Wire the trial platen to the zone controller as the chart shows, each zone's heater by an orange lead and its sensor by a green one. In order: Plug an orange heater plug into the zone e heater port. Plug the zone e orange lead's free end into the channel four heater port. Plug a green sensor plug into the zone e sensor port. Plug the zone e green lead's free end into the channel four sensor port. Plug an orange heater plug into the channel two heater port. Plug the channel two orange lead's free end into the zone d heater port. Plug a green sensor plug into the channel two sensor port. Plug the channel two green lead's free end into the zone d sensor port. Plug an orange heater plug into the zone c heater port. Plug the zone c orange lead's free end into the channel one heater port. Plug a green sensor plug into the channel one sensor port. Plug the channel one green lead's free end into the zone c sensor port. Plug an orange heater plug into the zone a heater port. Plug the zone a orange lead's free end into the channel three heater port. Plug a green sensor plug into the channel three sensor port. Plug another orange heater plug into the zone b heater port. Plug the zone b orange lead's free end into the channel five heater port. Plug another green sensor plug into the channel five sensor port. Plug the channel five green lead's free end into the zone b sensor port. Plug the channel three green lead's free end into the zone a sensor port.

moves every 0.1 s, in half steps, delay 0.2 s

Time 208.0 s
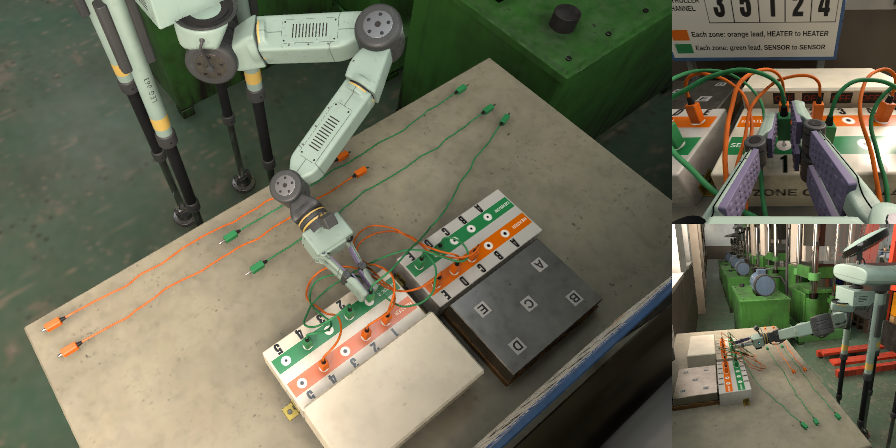C559 R514727354559515421420501440013e523680472

R501504502
R501508502
R501510502
R501512502504498502500
R501512502
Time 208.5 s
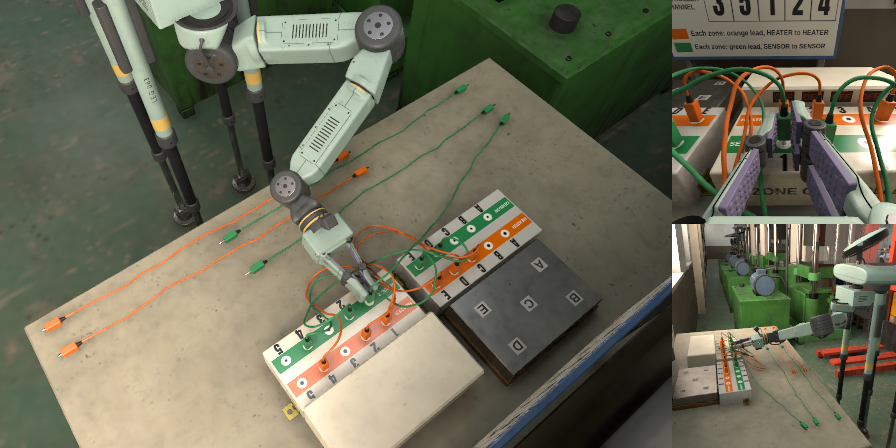C559 R514728354559515421420501440013e523681472

R501512502
R501516502
R501518502504500502500
R501520502
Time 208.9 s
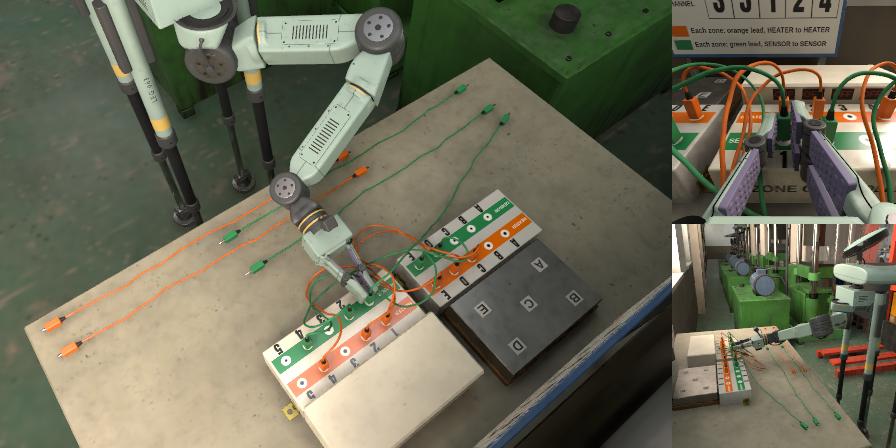C559 R514729354559515421420501440013e523681471

R501518502
R501516502
R501516502505500504500
hold
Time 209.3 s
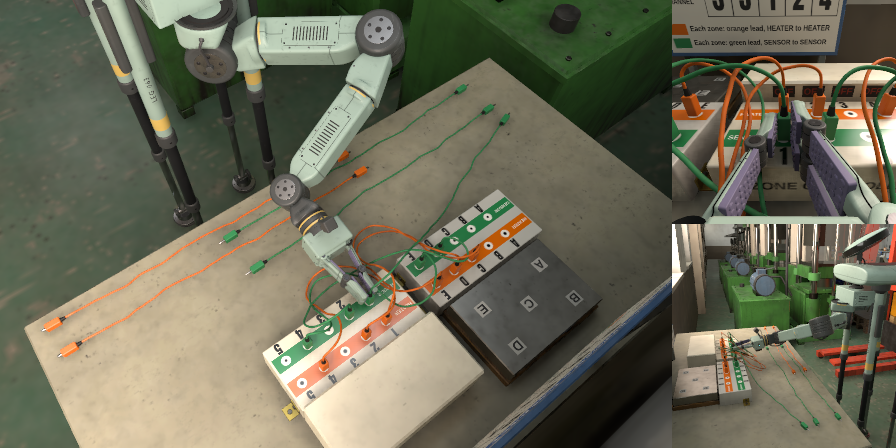C559 R514730354559515421420501440013e523683471

hold
R501510502503500501500
R501504502502500499500
R499498503
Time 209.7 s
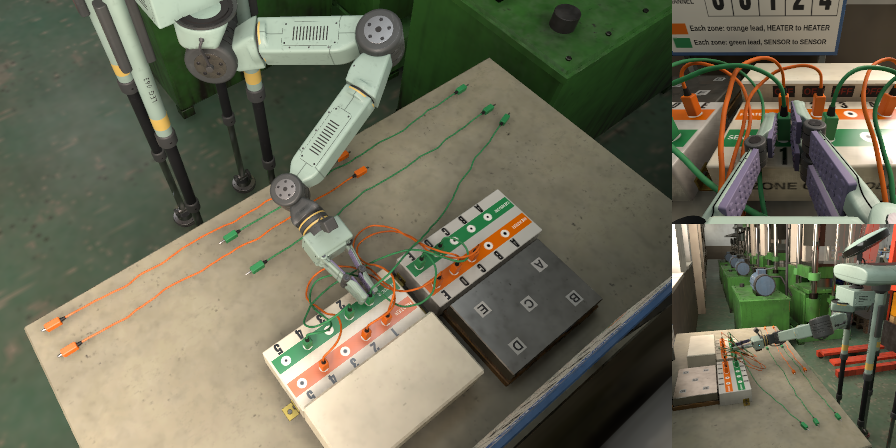C559 R514730354559515421420501440013e523683471

R499492503
R499490503
hold
hold
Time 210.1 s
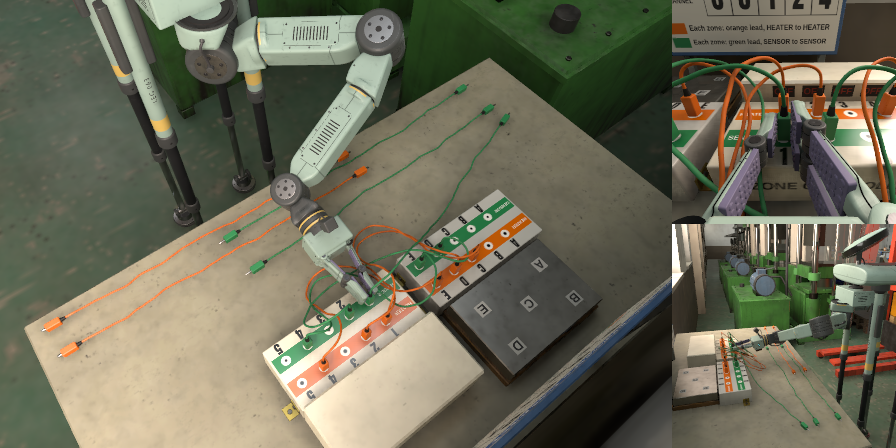C559 R514730354559516421420501440013e523682471

R499494503499500498515
R499496503499500498508
hold
hold
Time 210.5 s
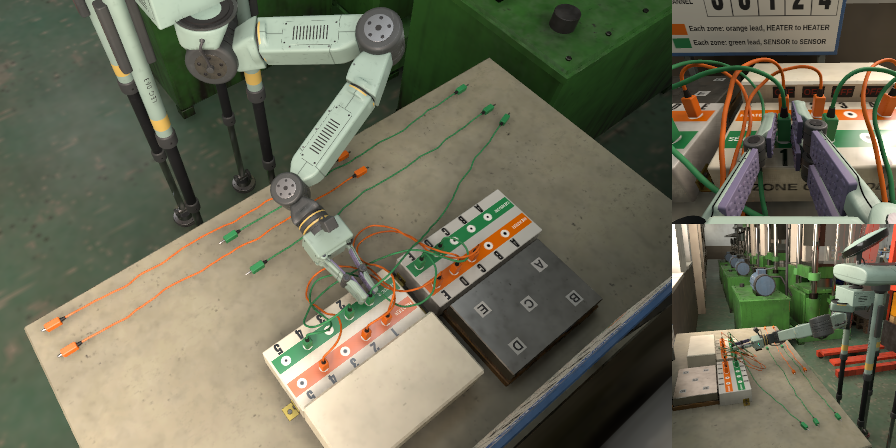C559 R514729355559516421420501440017e523682472

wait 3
R500500500
hold
hold
R494500506
R488498515
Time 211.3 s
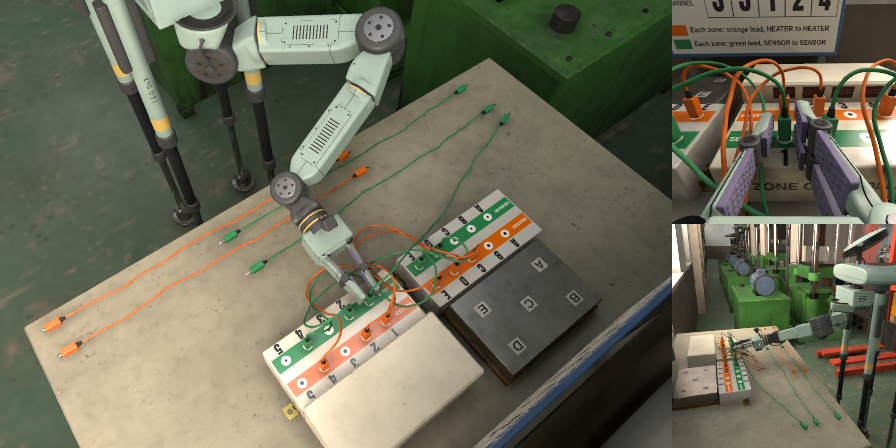C559 R514729355559516421420501440021e523681472

R481492530
R475484538
R472476541e496476519
R473470535
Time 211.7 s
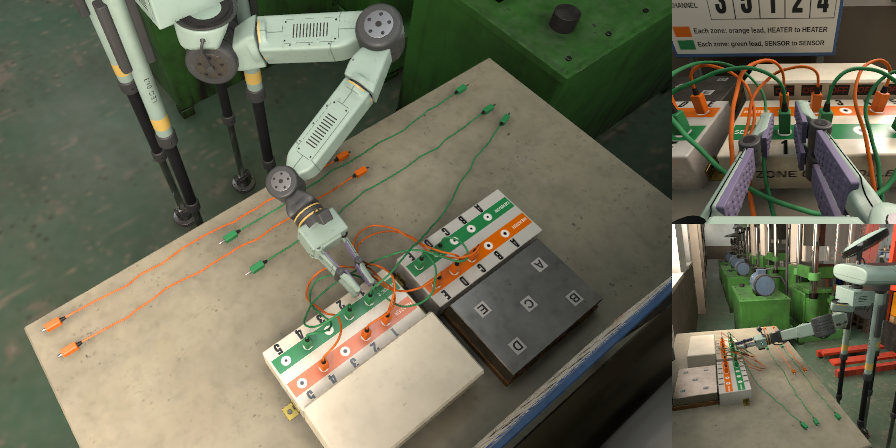C559 R511728359559516421420501440021e523681473

R479474526
R491484516
R496492505
hold
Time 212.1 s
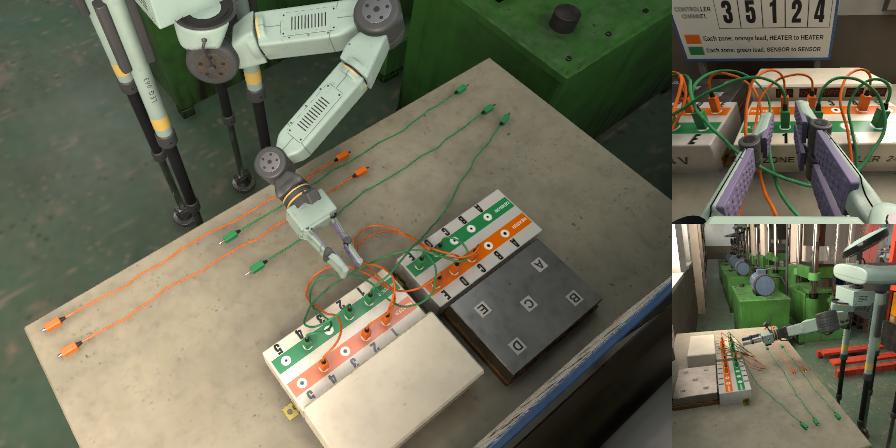C559 R506723366559516421420501440021e522676478

hold
hold
R502494506
R505488514501502497500
R518484524502508492500
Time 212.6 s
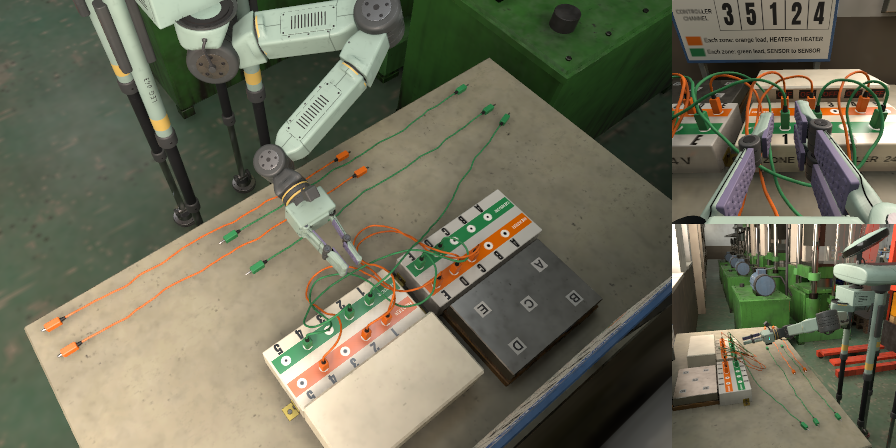C559 R506722366559516421420501440021e522675478

R534486533504516488500e489484592
R547490541507522481500e485496624
R559494547509526477500e472494634
R565500550513528477500e464504636
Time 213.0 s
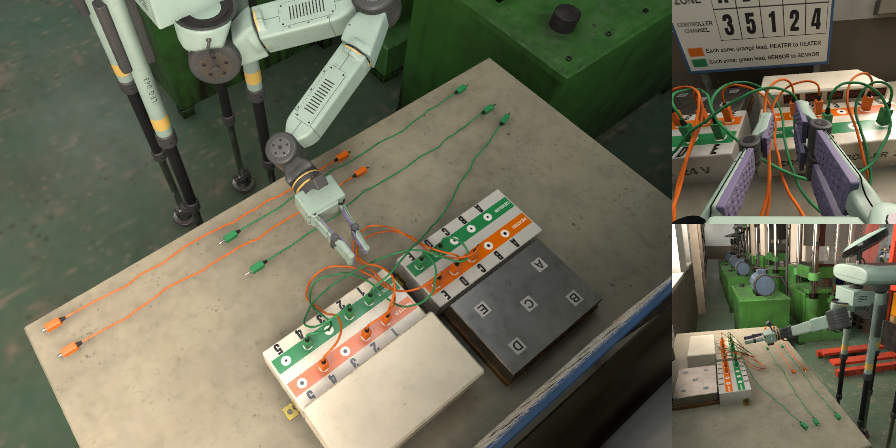C559 R511719372554514417416508447021e521672489

R569502552516526477500e456504624
R574502556517524479500
R578502558520522479500
R579504560522520483500
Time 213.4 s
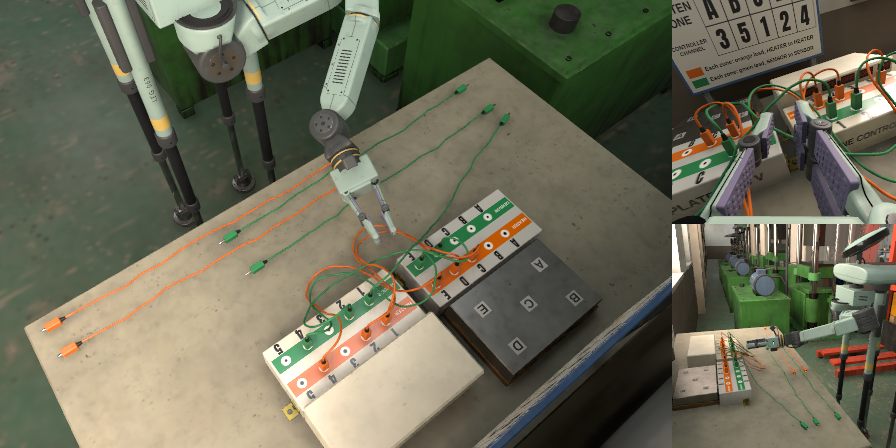C559 R524719383540514409410527465021e514672516

R581506559524516486500
R575508558527514489500
R575506561529512493500
R569506562529508497500
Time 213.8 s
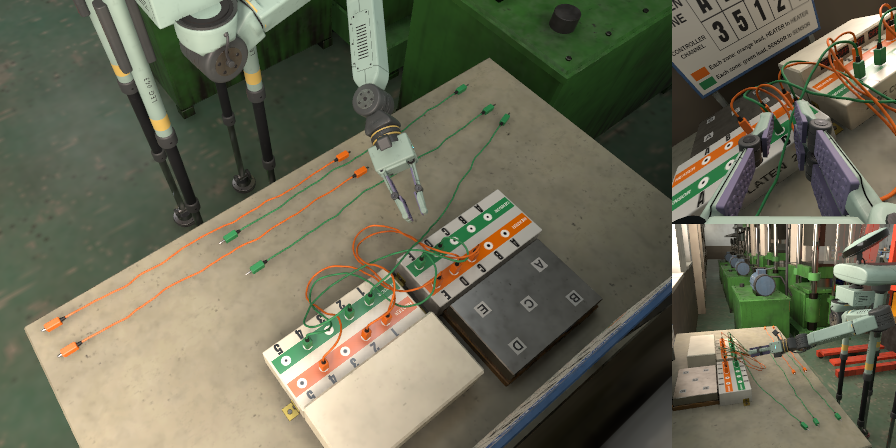C559 R541720395530525408411543483021e504670532

R568508565532508498500
R566510566533508499500
R566512569536506503500
R567508568537504504500e502478484
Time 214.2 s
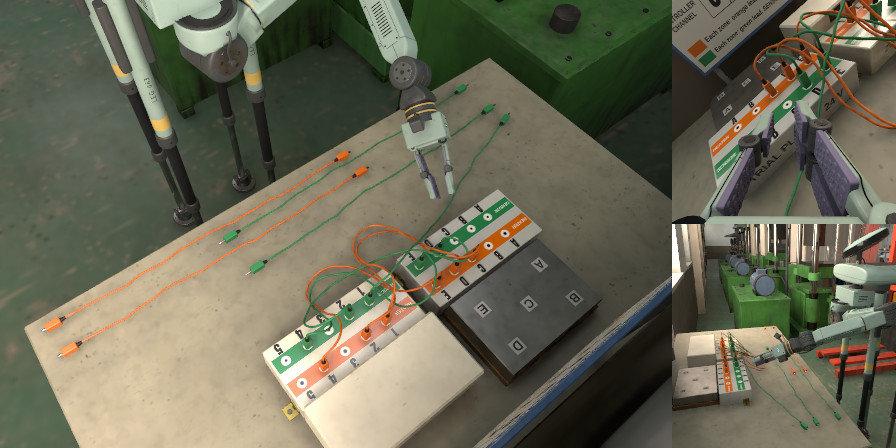C559 R556721409524545414412547500021e499667537

R564506563538504506500e512492482
R562506564538506506500e519502478
R556508561538506506500e522508475
R551506562538504506500e524508472
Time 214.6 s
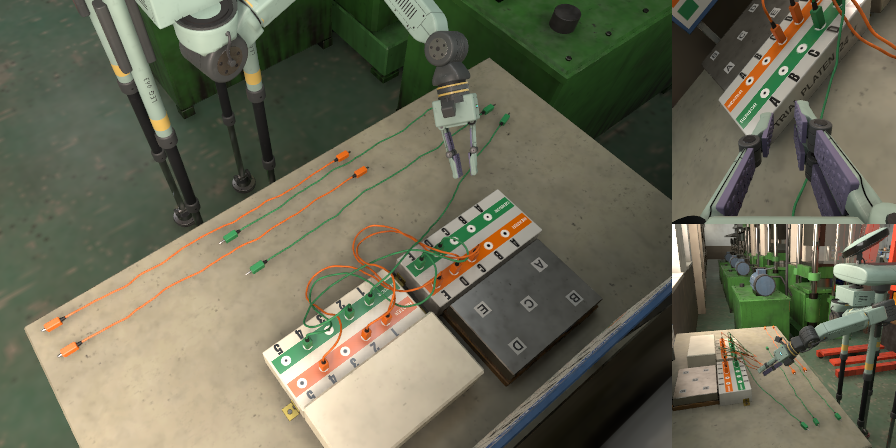C559 R570723423519567428411542515021e499664535

R550504563538504506500e526504468
R549506566538506506500e528504462
R547508562538508506500
R546508558537508504500
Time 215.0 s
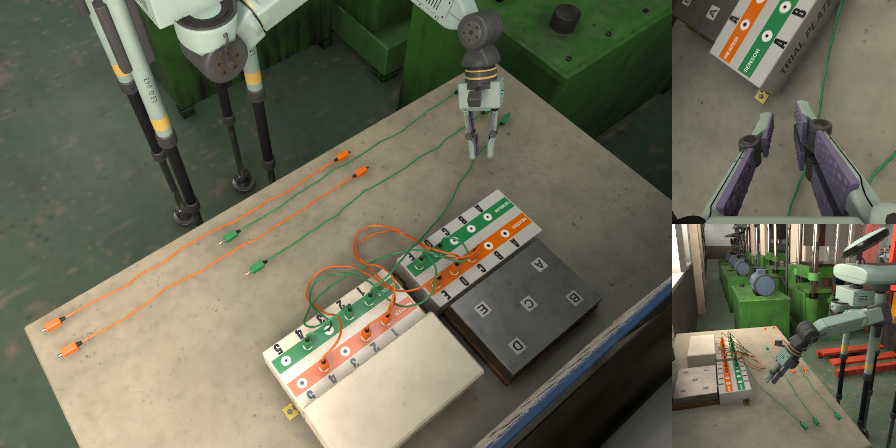C559 R581724437513584448410532529021e504666529

R546504558537508501500
R543504560537510501500e527504448
R543506563539510500500e527510450
R540508562538510499500
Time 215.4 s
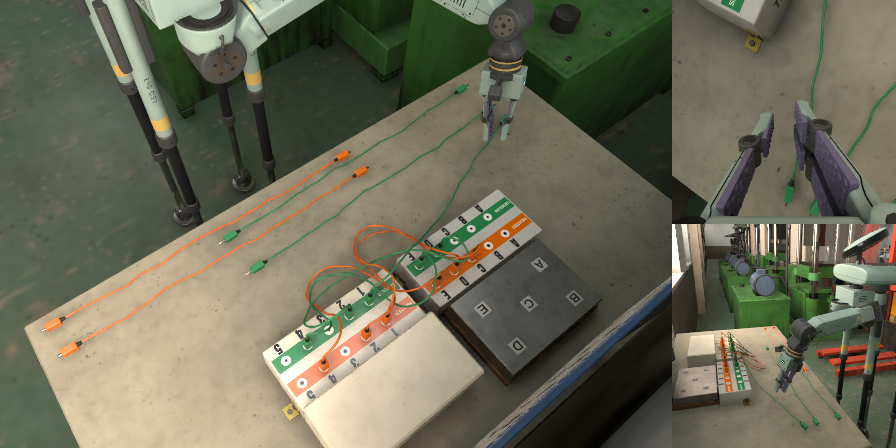C559 R591725451508595471411520541021e510665519

R537508562538512496500
R534510564538512496500
R532514565537512494500
R529520560532512493500
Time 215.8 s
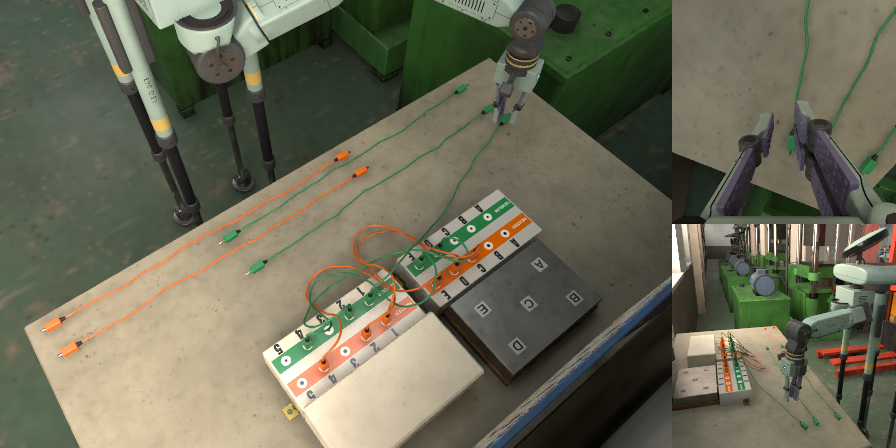C559 R599726464507600497415508552021e514666510

R522524550524510493500
R513524530
R505520514505502497500
R502512506
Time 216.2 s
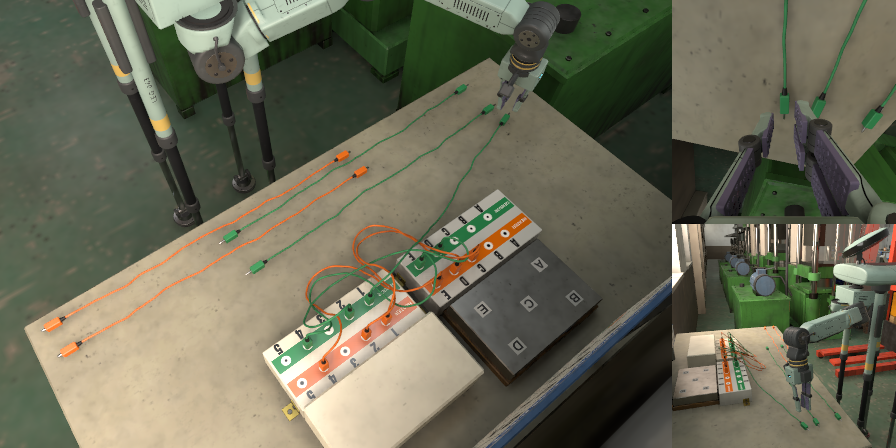C559 R604730476511598516419500559021e516667506

hold
hold
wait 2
R499506498
R501516497
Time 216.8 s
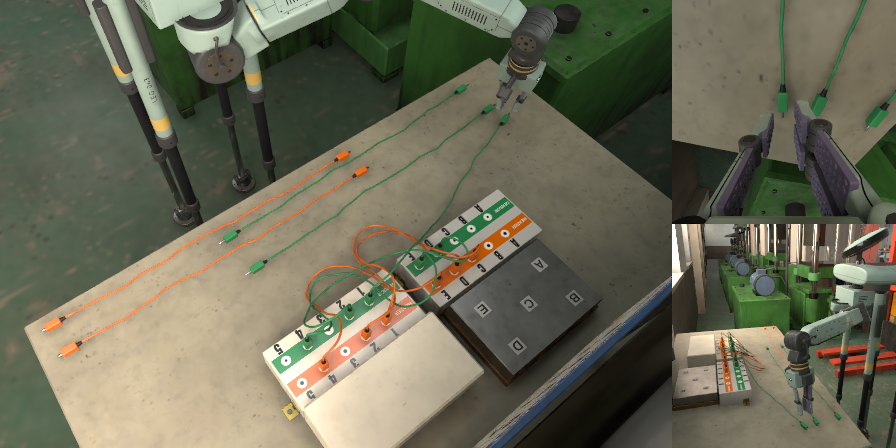C559 R605732477513598517419500559021e516667507

R501530497
R502540496499500503500
R499544496
R499544496
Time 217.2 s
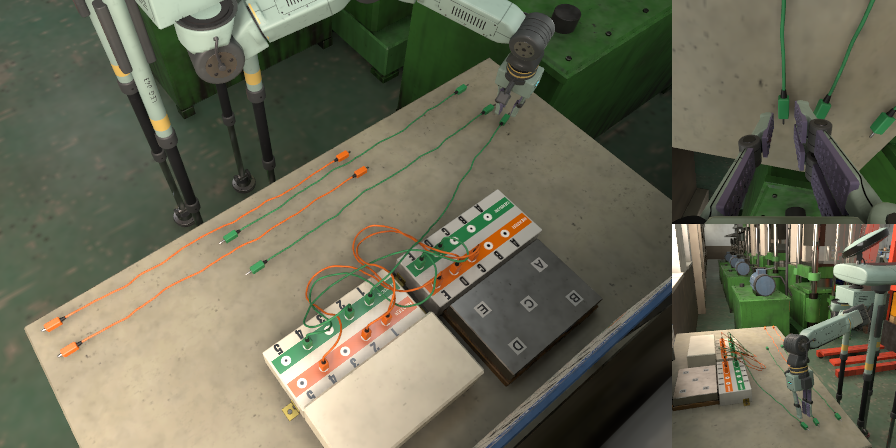C559 R605737477512598517419500559021e516669507

R500534500
R498522501
hold
R500502500
